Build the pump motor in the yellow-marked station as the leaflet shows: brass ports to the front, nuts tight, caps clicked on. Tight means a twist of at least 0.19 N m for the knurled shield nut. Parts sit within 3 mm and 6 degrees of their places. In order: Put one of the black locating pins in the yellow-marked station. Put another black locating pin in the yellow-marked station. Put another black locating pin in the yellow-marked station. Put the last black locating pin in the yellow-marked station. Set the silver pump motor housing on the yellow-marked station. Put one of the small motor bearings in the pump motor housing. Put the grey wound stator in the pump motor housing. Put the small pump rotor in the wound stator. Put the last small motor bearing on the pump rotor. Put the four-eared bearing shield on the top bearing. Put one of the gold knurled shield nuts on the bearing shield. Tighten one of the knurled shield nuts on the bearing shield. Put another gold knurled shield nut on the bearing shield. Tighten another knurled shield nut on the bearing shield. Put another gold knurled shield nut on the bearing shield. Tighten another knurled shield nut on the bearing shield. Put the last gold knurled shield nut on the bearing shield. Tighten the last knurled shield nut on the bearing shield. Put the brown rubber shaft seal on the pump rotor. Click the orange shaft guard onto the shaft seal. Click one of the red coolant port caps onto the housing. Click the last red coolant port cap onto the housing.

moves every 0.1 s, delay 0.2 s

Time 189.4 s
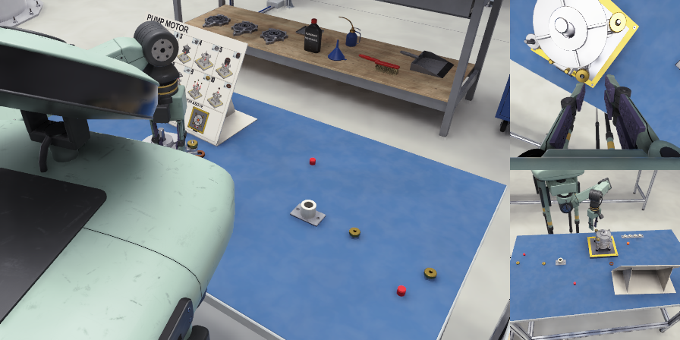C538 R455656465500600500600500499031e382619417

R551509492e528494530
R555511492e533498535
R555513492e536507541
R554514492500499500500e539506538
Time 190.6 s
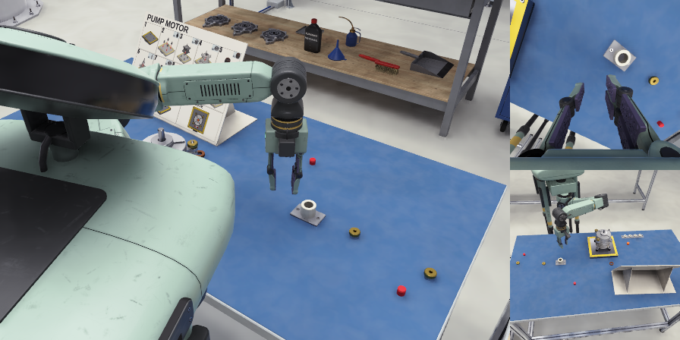C538 R518671456499600500600501500034e428620455

R552520492e549507507
R550521493500499499504
R546521494
R536519496
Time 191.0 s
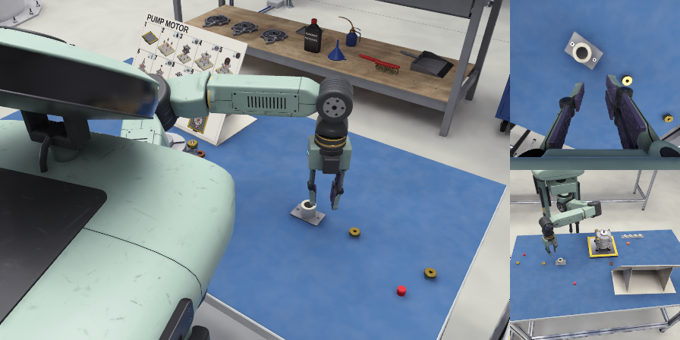C538 R540679453499600500600501500034e450624460

R523515498
R510507500
R503502500
hold
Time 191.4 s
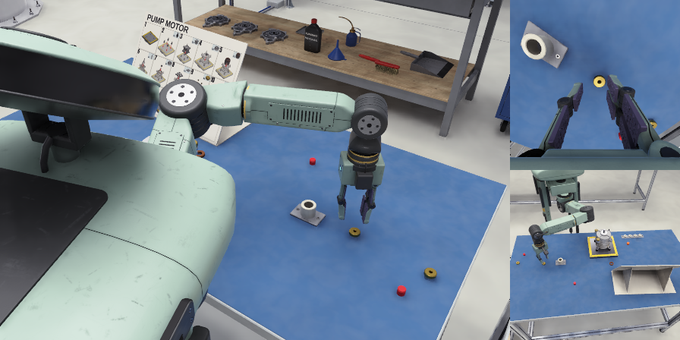C538 R555687451499600499600501501038e465627460

R500500501501500499503
R500500501
R500500500500500500497
hold
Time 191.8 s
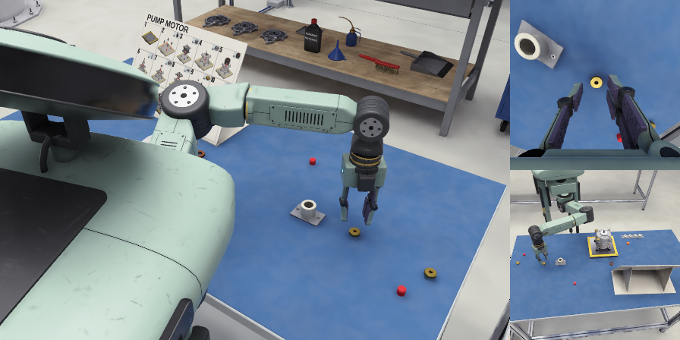C538 R555687451500600500600500501039e465627460

hold
hold
hold
R500505500
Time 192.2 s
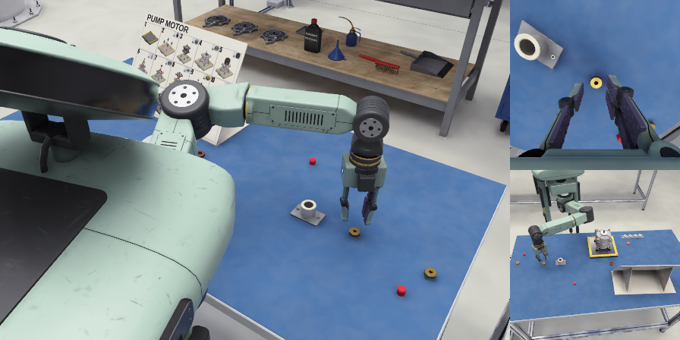C538 R555687451500600500600500501036e465627460

R501511500
R501519500
R502523500
R501521500
R501515500
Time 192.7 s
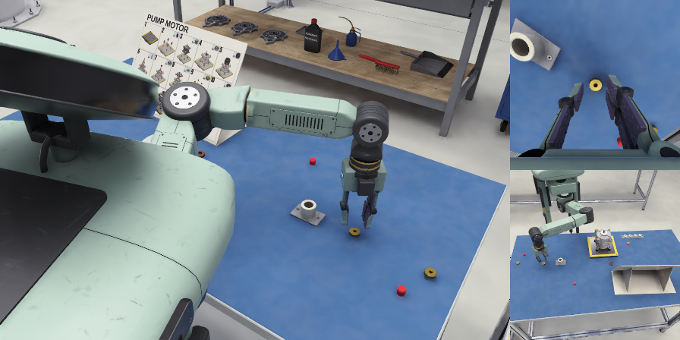C538 R556691451500600500600500501036e466629461

R500507501
hold
R500500500
R500500500500500500476
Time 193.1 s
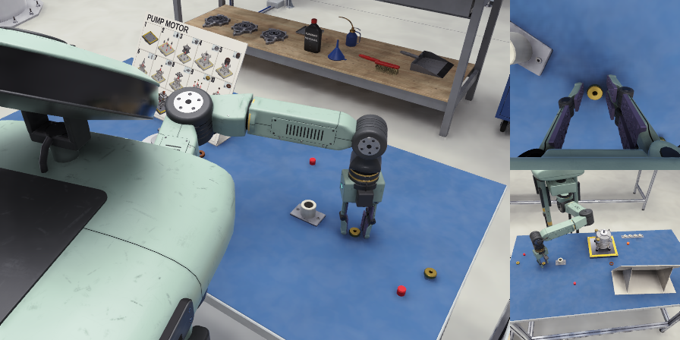C538 R556698451500600500600500501036e467632461

hold
hold
hold
hold
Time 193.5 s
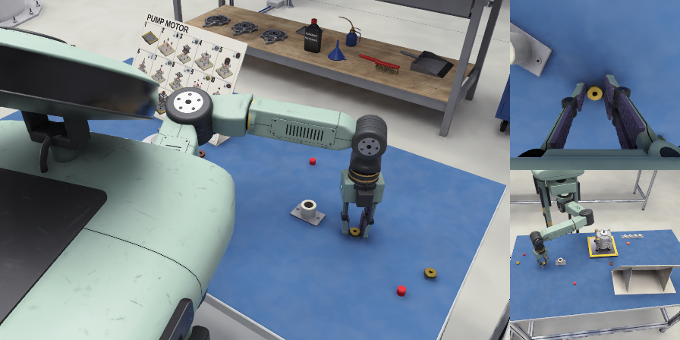C538 R556698451500600500600500501026e466632461

hold
hold
hold
R497491501
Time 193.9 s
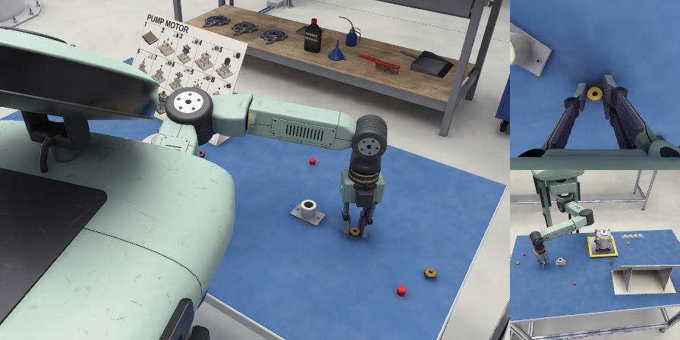C538 R556698451500600500600500501024e466632461

R493482503500499500500
R481473509500497500500
R468470514500494500500
R459470519500492500500
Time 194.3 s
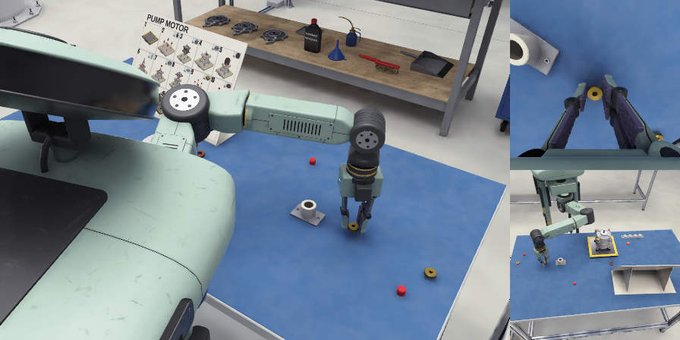C538 R554693452500600500600500502024e465630461

R454471521500491500500e455489496
R452474522499491501500
R451476523499491501500
R450477523500491501500
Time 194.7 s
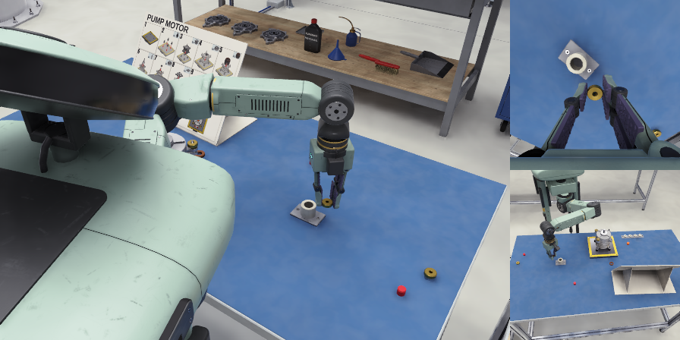C538 R537681459501600501599499513024e449624460

R450477523500491501500
R450478523500491501500
R451480523499491501500
R450481524500490501500
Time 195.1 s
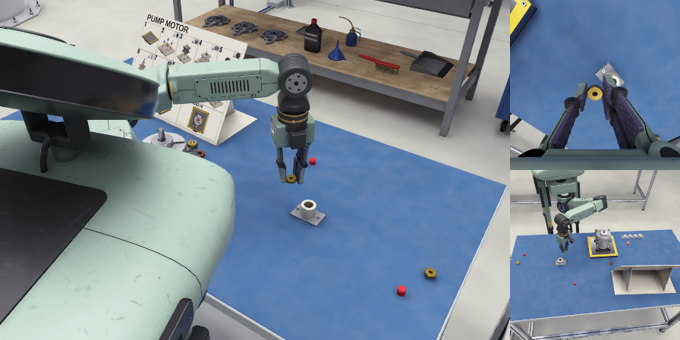C538 R517671469501600500597499526024e430621455

R449481524500490501500e465499483
R450482523500491500500
R449482524500491500500
R449483524500491501500
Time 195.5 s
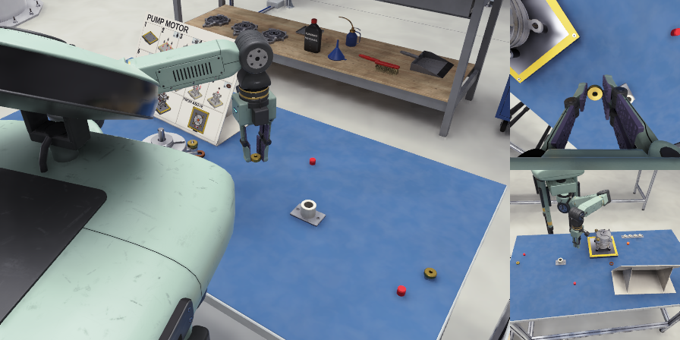C538 R496663478500600500592500539024e414619448

R448483524500490501500
R449485524500490501500
R448486524500490500500
R447487524500490501500
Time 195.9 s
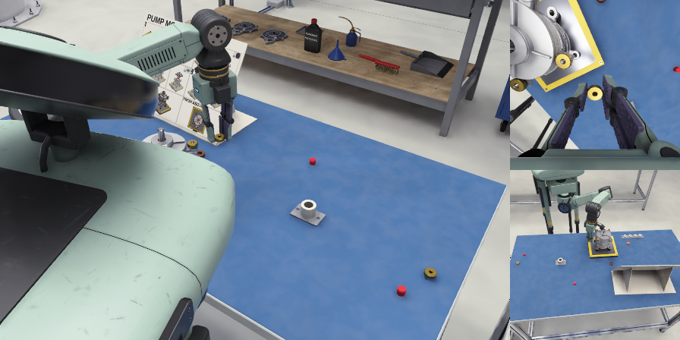C538 R475656488501600500586499551024e403619440

R448488524500490501500
R451491523500491501500
R453496522501492500500e491505495
R464503517501494501500
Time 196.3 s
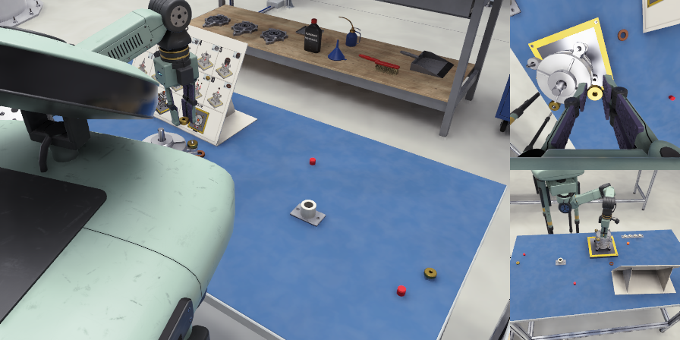C538 R453651497500600500578500562024e396618434

R477507511500496501500
R491506505500498501500
hold
R500500500
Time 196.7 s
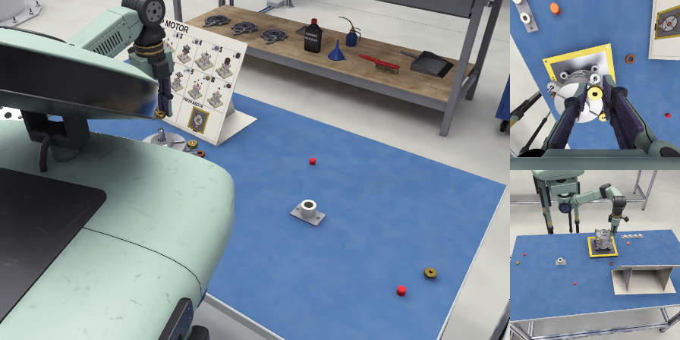C538 R440652503500600500573500568024e393620432

hold
hold
R501501500
R501503501
R501505502
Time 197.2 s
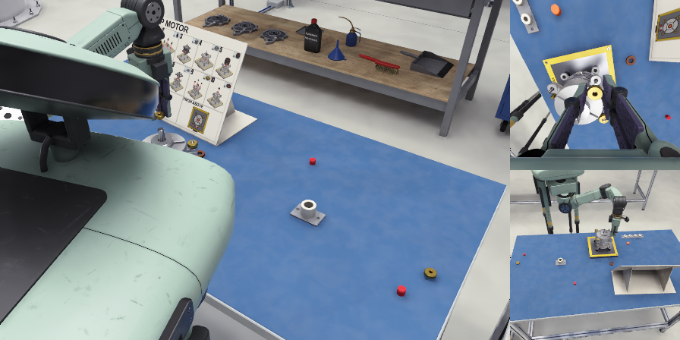C538 R440652504500600500573500569024e393621432

R501506501
R500506500
R500506500
R500506500
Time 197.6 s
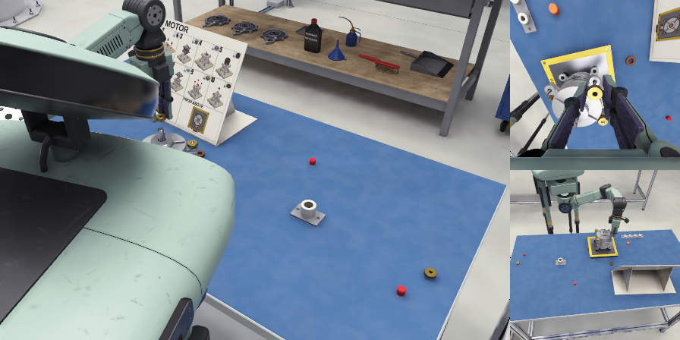C538 R440654504500600500573500568024e393621432

R500506500
R500506500
R500505500
R500505500
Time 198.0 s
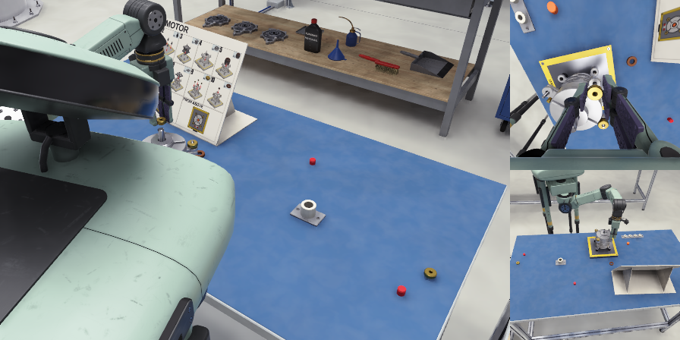C538 R440657504500600500573500569024e392622432

R500505500
R500506500
R500506500
R500506500
